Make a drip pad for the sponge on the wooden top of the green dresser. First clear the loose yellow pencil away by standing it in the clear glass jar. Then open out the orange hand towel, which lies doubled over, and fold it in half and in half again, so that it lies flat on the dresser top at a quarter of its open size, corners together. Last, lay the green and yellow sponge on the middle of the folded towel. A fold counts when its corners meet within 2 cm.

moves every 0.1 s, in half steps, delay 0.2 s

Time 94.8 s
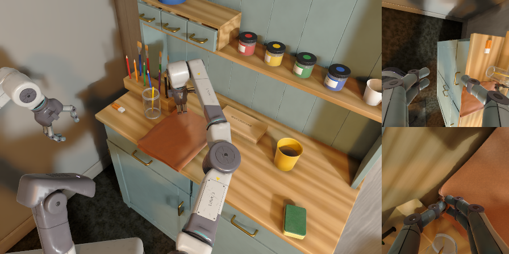C546 R493721489505597523515522404000t500492646i512507648m488506648e526685390 L396693432521594527557466575061t500539645i512462647m488461647e319673357

hold
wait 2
R499496498t500510495i500491496m500491496
R498496501t500503497i500498497m500498497
R499496503t500495499i500505499m500506499
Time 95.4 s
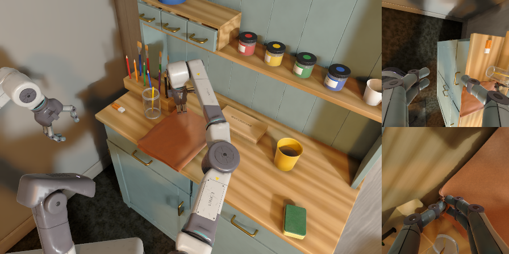C546 R493721489505597523515522404000t500492646i512507648m488506648e526685390 L396693432521594527557466575061t500539645i512462647m488461647e319673357

R499496503t500492500i500508499m500509500
R499494503t500491500i500509499m500509500
R499494503i500506500
R498496501t500498500i500502500m500502500
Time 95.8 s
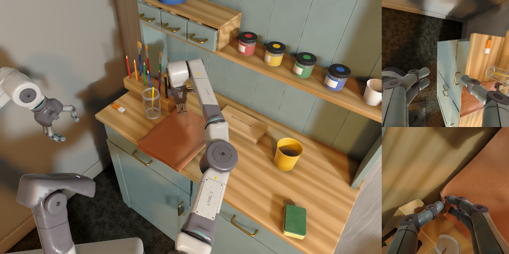C546 R493721490505597523515522404008t500486645i512512647m488512647e524685390 L396693432521594527557466575061t500539645i512462647m488461647e319673357

hold
hold
Rt500504499i500497499m500497499
Rt500507497i500495498m500494498
Rt500506498i500496499m500495499
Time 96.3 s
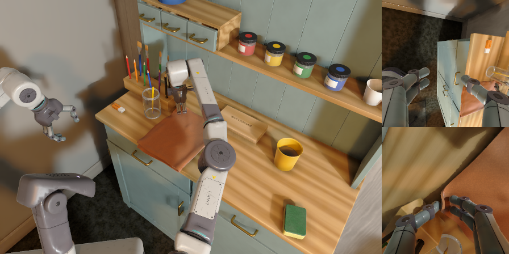C546 R493721491506597523515522404014t500484645i512515646m488515646e523685391 L396693432521594527557466575061t500539645i512462647m488461647e319673357

R500496496t500502500i500498500m500498500
Rt500495502i500504501m500504501
R500496496i500504501
Rm500504501
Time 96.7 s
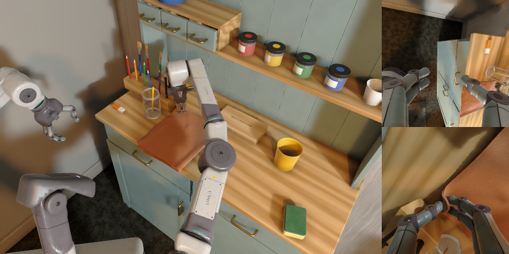C546 R493721491506597523515522404007t500488644i512512645m488512646e523685391 L396693432521594527557466575061t500539645i512462647m488461647e319673357

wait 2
R499496498
R498494501
R498492505
R497488508
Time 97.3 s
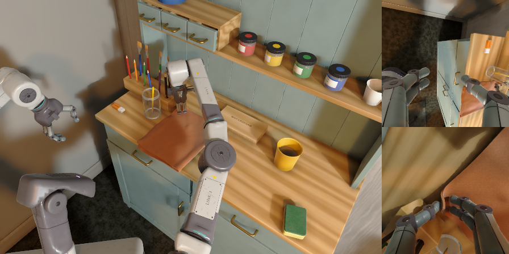C546 R493721491505597523515522404014t500484645i512515646m488515646e523685391 L396693432521594527557466575061t500539645i512462647m488461647e319673357

R497478508
R500466504
R499458492
R500456478
